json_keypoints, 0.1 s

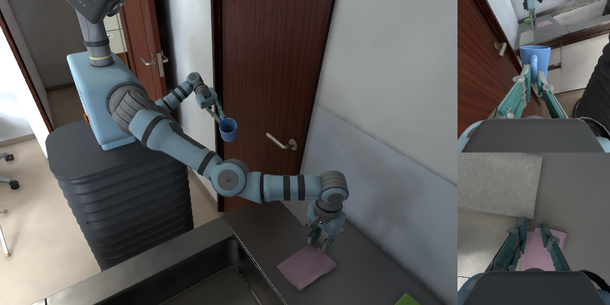R 389 -603 31, 10 1 -99, 14 -99 0, 26. L 410 5 107, 2 -94 -34, -96 7 -26, 10. Camera -91 -896 745, 40 67 -62, 86 -51 0
{"right": {"points": [376.2, -604.5, 150.4, 385.4, -580.3, 30.9, 391.8, -626.2, 31.1]}, "left": {"points": [407.5, 117.4, 148.7, 396.0, 5.8, 103.5, 424.6, 3.7, 111.2]}}

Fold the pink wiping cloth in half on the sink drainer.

{"right": {"points": [376.5, -605.2, 149.4, 385.5, -580.4, 30.1, 391.9, -626.3, 30.0]}, "left": {"points": [407.7, 117.3, 148.3, 400.9, 5.3, 104.4, 420.1, 3.9, 109.6]}}
